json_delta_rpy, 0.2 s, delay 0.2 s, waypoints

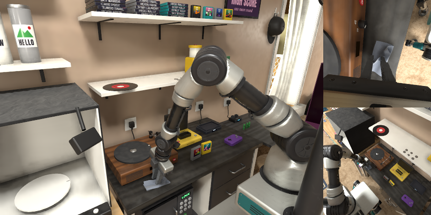R 450 257 807, 31 0 -95, -95 0 -31, 24. Camera -191 645 1451, 78 -52 -34, -55 -83 -1

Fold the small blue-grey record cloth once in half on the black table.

{"arm": {"position": {"x": -13.7, "y": -3.0, "z": 30.0}, "rotation": {"roll": 0.0, "pitch": 0.2, "yaw": 0.0}, "grip": 0.55}}
